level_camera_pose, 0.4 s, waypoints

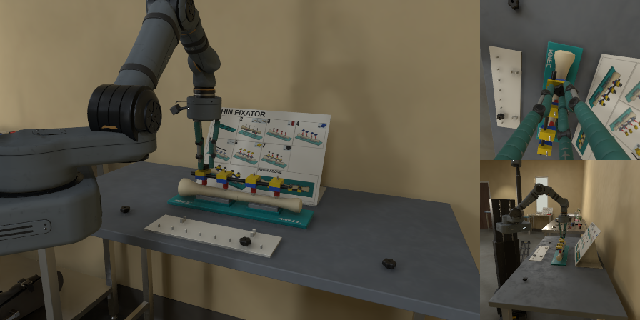R -101 296 1065, 0 100 0, -52 0 85, 24. Base. Camera 1273, 1 26 97, 100 -2 0
R475574516500600500448500585024 B500500500

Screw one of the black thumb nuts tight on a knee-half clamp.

R475574516500600500532500595014
